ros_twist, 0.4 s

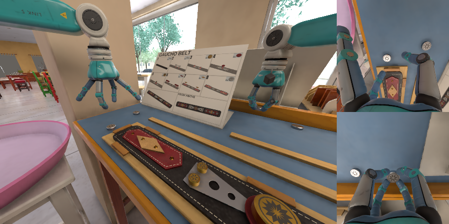R 620 -238 918, 0 0 -100, 96 27 0, 25, tips 0 -18 124, 19 0 123, 0 20 124, -19 0 124. L 485 282 945, 0 0 -100, 97 25 0, 54, tips 0 34 123, 97 0 108, 0 -34 123, -96 0 108. Base. Camera 168 18 1058, 91 18 -38, 19 -98 0

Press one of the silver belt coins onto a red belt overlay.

right_twist: {linear: {x: -0.167, y: 0.099, z: 0.014}, angular: {x: 0.00, y: 0.00, z: 0.00}}
right_gripper: {position: 0.010}
right_thumb: {thumb_x: 0.000, thumb_y: 0.000, thumb_z: 0.000}
right_index: {index_x: 0.000, index_y: 0.000, index_z: 0.000}
right_middle: {middle_x: 0.000, middle_y: 0.000, middle_z: 0.000}
right_ring: {ring_x: 0.000, ring_y: 0.000, ring_z: 0.000}
left_twist: {linear: {x: 0.000, y: 0.000, z: 0.000}, angular: {x: 0.00, y: 0.00, z: 0.00}}
left_gripper: {position: 0.054}
left_thumb: {thumb_x: 0.000, thumb_y: 0.000, thumb_z: 0.000}
left_index: {index_x: 0.000, index_y: 0.000, index_z: 0.000}
left_middle: {middle_x: 0.000, middle_y: 0.000, middle_z: 0.000}
left_ring: {ring_x: 0.000, ring_y: 0.000, ring_z: 0.000}
cmd_vel: {linear: {x: 0.000, y: 0.000}, angular: {z: 0.000}}
